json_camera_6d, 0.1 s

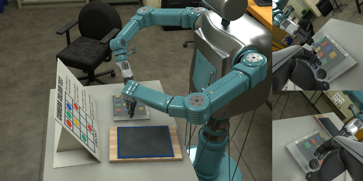R -44 -20 1641, -2 80 60, 33 57 -75, 47, tips 15 16 125, 24 78 125, 6 77 125. L -25 94 1489, -2 80 60, 17 59 -79, 47, tips 15 -16 125, 24 -78 125, 6 -77 126. Base. Camera 1024, 2 -80 -60
{"right": {"position": [-0.044, -0.020, 1.641], "rotation": [0.945, -0.181, 0.273, 0.327, 0.569, -0.754], "gripper": 0.047, "thumb": [0.015, 0.016, 0.125], "index": [0.024, 0.078, 0.125], "middle": [0.006, 0.077, 0.125]}, "left": {"position": [-0.025, 0.094, 1.489], "rotation": [0.985, -0.089, 0.148, 0.172, 0.592, -0.787], "gripper": 0.047, "thumb": [0.015, -0.016, 0.125], "index": [0.024, -0.078, 0.125], "middle": [0.006, -0.077, 0.126]}, "base": [0.000, 0.000, 0.000]}

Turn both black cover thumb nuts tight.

{"right": {"position": [-0.045, -0.036, 1.629], "rotation": [0.945, -0.181, 0.273, 0.327, 0.569, -0.754], "gripper": 0.047, "thumb": [0.015, 0.016, 0.125], "index": [0.024, 0.078, 0.125], "middle": [0.006, 0.077, 0.125]}, "left": {"position": [-0.024, 0.079, 1.477], "rotation": [0.985, -0.089, 0.149, 0.172, 0.592, -0.787], "gripper": 0.047, "thumb": [0.015, -0.015, 0.124], "index": [0.024, -0.078, 0.125], "middle": [0.006, -0.078, 0.126]}, "base": [0.000, 0.000, 0.000]}
